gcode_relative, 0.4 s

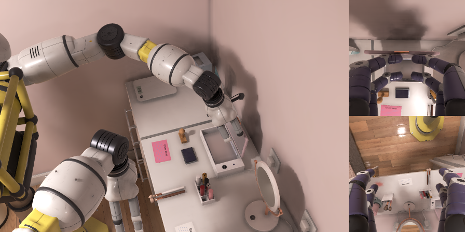R 550 -290 1087, 0 0 -100, -7 100 0, 202, tips 29 -117 235, 29 116 235, -29 116 235, -29 -116 235. L 990 120 916, 32 6 -94, 17 -98 0, 24, tips 29 25 210, 29 -25 211, -29 -25 210, -29 25 211. Camera 736 -968 2301, 0 66 -75, 99 -9 -7

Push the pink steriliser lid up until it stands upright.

T2 G91 G1 X3.0 Y0.1 Z-0.3 A0.0 B0.0 C0.0 S24.2
T2 M100 (thumb) 0.0 -0.1 1.1
